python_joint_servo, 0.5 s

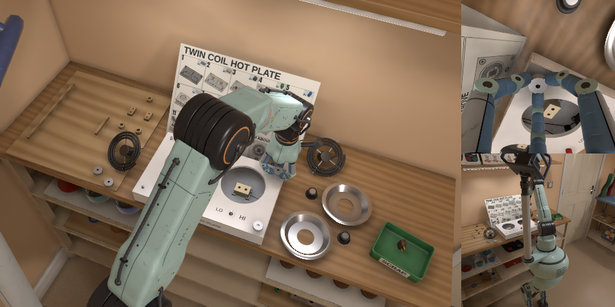R joints 17 30 92 3 51 165, 501 -159 77, 1 0 -100, -100 7 -1, 22, tips 0 -19 145, 16 10 146, -17 9 146. Torso joints 275. Base. Camera -177 -218 1030, 57 17 -80, 35 -94 5
arm.servo_j([0.303, 0.515, 1.603, 0.056, 0.885, 2.874])
arm.gripper.move(0.022)
arm.move_thumb(0.000, -0.019, 0.145)
arm.move_index(0.016, 0.010, 0.146)
arm.move_middle(-0.017, 0.009, 0.146)
torso.move(0.275)
base.move(0.000, 0.000, 0.000)

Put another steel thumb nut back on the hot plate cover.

arm.servo_j([0.302, 0.516, 1.599, 0.054, 0.891, 2.212])
arm.gripper.move(0.032)
arm.move_thumb(0.000, -0.025, 0.146)
arm.move_index(0.021, 0.011, 0.146)
arm.move_middle(-0.020, 0.011, 0.146)
